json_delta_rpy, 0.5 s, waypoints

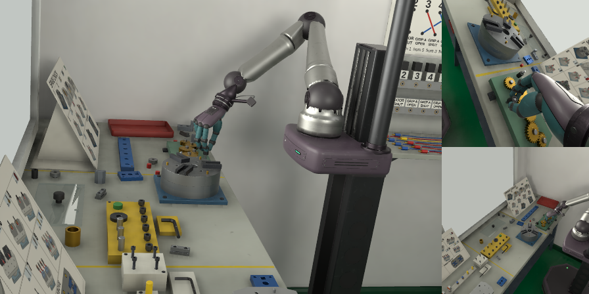R 384 -123 62, 2 0 -100, 82 57 2, 10, tips 15 34 124, 23 59 125, 6 60 125, -10 43 55, -22 42 51. Base. Camera 830 1627 631, -26 -92 -30, -97 23 11

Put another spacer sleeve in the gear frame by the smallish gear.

{"arm": {"position": {"x": 0.8, "y": 0.9, "z": -16.3}, "rotation": {"roll": 0.0, "pitch": -0.1, "yaw": 0.0}, "grip": 0.00, "thumb": {"thumb_x": 0.6, "thumb_y": 10.3, "thumb_z": -3.1}, "index": {"index_x": -0.7, "index_y": -3.8, "index_z": -1.2}, "middle": {"middle_x": -0.3, "middle_y": -6.1, "middle_z": -2.6}, "ring": {"ring_x": -0.1, "ring_y": -0.4, "ring_z": 0.1}, "little": {"little_x": 0.3, "little_y": 0.0, "little_z": 0.0}}}
